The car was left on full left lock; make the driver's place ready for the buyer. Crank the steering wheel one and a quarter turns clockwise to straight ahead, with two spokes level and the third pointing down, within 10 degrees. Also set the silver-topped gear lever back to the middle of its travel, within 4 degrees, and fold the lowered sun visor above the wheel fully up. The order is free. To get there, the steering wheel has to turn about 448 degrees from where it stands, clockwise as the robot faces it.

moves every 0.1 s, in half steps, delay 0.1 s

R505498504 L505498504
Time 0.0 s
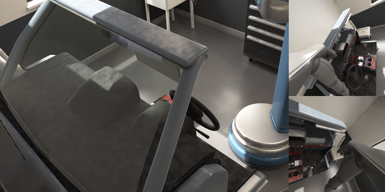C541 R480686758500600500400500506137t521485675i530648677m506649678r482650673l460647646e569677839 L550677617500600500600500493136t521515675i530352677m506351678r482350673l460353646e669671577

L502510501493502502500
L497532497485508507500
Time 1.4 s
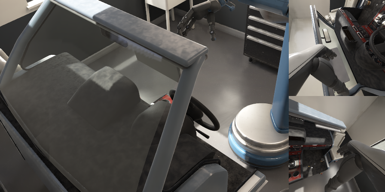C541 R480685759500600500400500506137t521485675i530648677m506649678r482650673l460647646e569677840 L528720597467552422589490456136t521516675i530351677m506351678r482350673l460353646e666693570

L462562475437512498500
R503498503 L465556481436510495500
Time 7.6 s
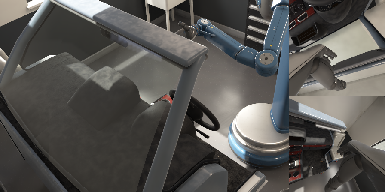C541 R480686759500600500400500506137t521485675i530648677m506649678r482650673l460647646e569677839 L501728626457428446569435532118t521492677i530355678m506351678r482371673l461364651e619768593

L494592564536508511500t500489500r500510500l500509503
L494590564537508509500t500490500r500511500l500508502
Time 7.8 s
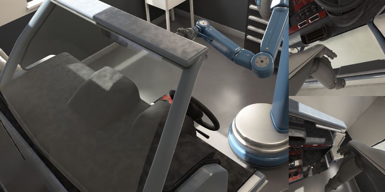C541 R479686758501600500400501506137t521485675i530648677m506649678r482650673l460647646e569677839 L500739632458434438573435521111t521485677i530355678m506351678r482378673l461370654e617775598

L490590562537508509500t500492500r500511500l500509501
L486590561539506510500t500493500r500511500l500510500
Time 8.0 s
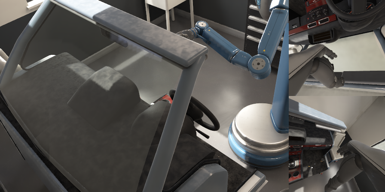C541 R480686758500600500400500506137t521485675i530648677m506649678r482650673l460647646e569677839 L499749637459441431576435510104t521479677i530356678m506351678r482385673l461376655e615782605

L484592560540504508500t500494500r500511500l500510500
L485590558541504509500t500494500r500511500l500510500
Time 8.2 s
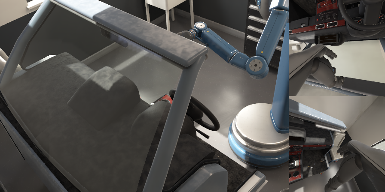C541 R480686759500600500400500506137t521485675i530648677m506649678r482650673l460647646e569677839 L497756642460447425578437503101t521476677i530356678m506351678r482390673l461381655e614789612

L484590556541504509500t500494500r500511500l500510500
L484590556540502508500t500494500r500511500l500511500e492546567
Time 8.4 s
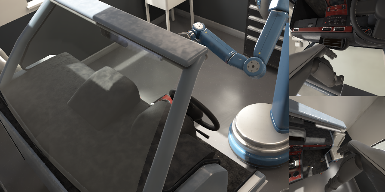C541 R480686759500600500400500506137t521485675i530648677m506649678r482650673l460647646e569677839 L495767647461458418580440493097t521472677i530356678m506351678r482397673l461387655e613795619

L484590556540500508500t500493500r500511500l500510500e492542567
L484590556542500507500t500493499r500511500l500510500
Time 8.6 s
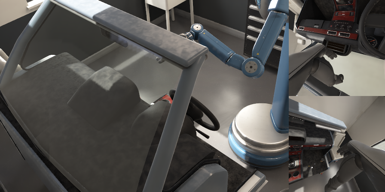C541 R480686758500600500400500506137t521485675i530648677m506649678r482650673l460647646e569677839 L492779654462471412582446482093t521467677i530356678m506351678r482406673l461396655e613800626

L484588556542500507500t500493499r500510500l500510500
L484588554540498506500t500493500r500505500l500511500
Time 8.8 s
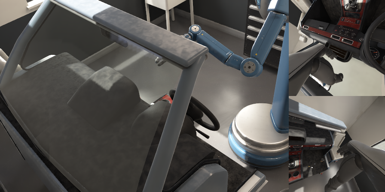C541 R480686758500600500400500506137t521485675i530648677m506649678r482650673l460647646e569677839 L490790659463484408584451475088t521463676i530356678m506351678r482413673l461402655e613805633

L483590551540496506500t500494500r500504500l500511500
L483590551540494506500t500494500l500505500
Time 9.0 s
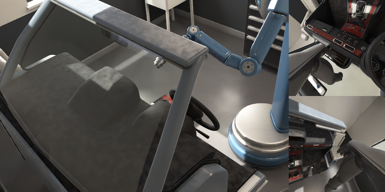C541 R480686759500600500400500506137t521485675i530648677m506649678r482650673l460647646e569677839 L488800664465496406585457470084t521459676i530356678m506351678r482416673l461409655e614809640

L482590549542494507500t500493500l500504500
L482592549542494507500t500493500
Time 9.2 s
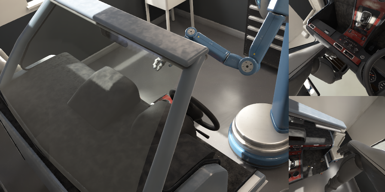C541 R480686759500600500400500506137t521485675i530648677m506649678r482650673l460647646e569677839 L486810669468509406587464467081t521455676i530356678m506351678r482418673l461413655e614812648

L483592545540492506500t500503500i500499500m500501500r499478504l497478502e499516559
L485590546540490506500t501494497i500506501m500505500r500441500l500445494e497512559
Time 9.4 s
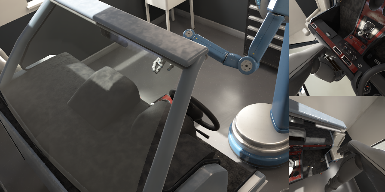C541 R480686759500600500400500506137t521485675i530648677m506649678r482650673l460647646e569677839 L484821674471523407589472465076t521451676i530356678m506351678r482418673l461414656e615815655

L484590543540488506500t500501500i500501500m500503499r500494501l501504499e496512556
L484594543538488506500t500498501i500503500m500505500r501522496l502510498e493508553
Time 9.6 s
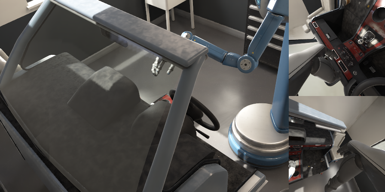C541 R480686759500600500400500506137t521485675i530648677m506649678r482650673l460647646e569676839 L482831679475535410592478466073t522451675i530359679m506354678r482380676l458377656e615817661

L481594540538488506500t499499502i500503499m500506500r501501496l502509499e481496529
L482592538538488506500t500501500i500508499m500509500r500482497l502489498e469484510
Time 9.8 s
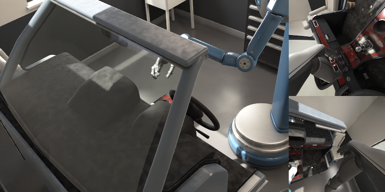C541 R480686759500600500400500506137t521485675i530648677m506649678r482650673l460647646e569677839 L481842683479547414594484469072t521451676i530359679m506356678r482407675l460402656e615818667

L482594532538486506500t500499500i500509499m500510500r500481499l501496499e467484507
L483596528537484503500i500510500m500511500r500502499l500507500e476490525
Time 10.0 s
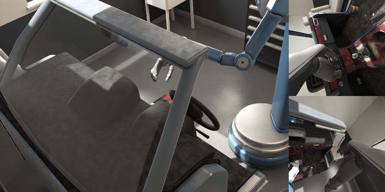C541 R480686759500600500400500506137t521485675i530648677m506649678r482650673l460647646e569677839 L479850687482555418595488471067t521450677i530364678m506361678r482388673l460391655e612817668

L482598525537484503500t500501500i500510500m500511500r500509500l500510500
L483600523535484504500t500499500i500511500m500511500r500511500l500511500
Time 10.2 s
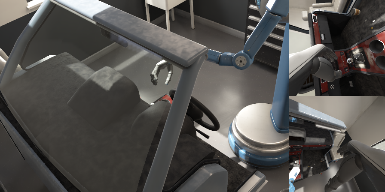C541 R480686759500600500400500506137t521485675i530648677m506649678r482650673l460647646e569677839 L477861690486565425597492476061t521450677i530370678m506367678r482386673l461394655e610816670

L483602517533484504500i500511500m500511500r500511500l500511500
L483600511531484503500t500499500i500511500m500511500r500511500l500511500
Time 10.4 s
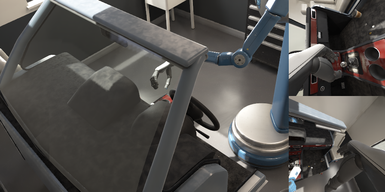C541 R480686759500600500400500506137t521485675i530648677m506649678r482650673l460647646e569677839 L475875694492575434599496483052t521450677i530379678m506376678r482395673l461403655e609816676

L485594499526488503500i500511500m500511500r500511500
L488584493522490504500t500499500i500511500m500511500r500511500l500505500
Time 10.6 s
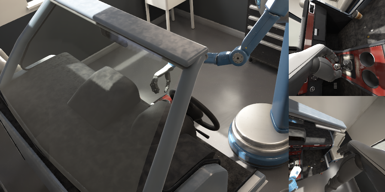C541 R480686759500600500400500506137t521485675i530648677m506649678r482650673l460647646e569677839 L473883695495580440599497488046t521450677i530384678m506382678r482400673l460408655e607815680

L492566488515494506500i500511500m500511500r500511500l500504500
L494544487509496503500i500511500m500511500r500511500
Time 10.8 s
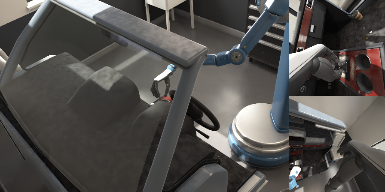C541 R480686759500600500400500506137t521485675i530648677m506649678r482650673l460647646e569677839 L471895695498585448600498493037t521449677i530393678m506391678r482409673l461413655e605814683

L500522489t500499500i500511500m500511500r500506500
L500502494i500511500m500511500r500504500
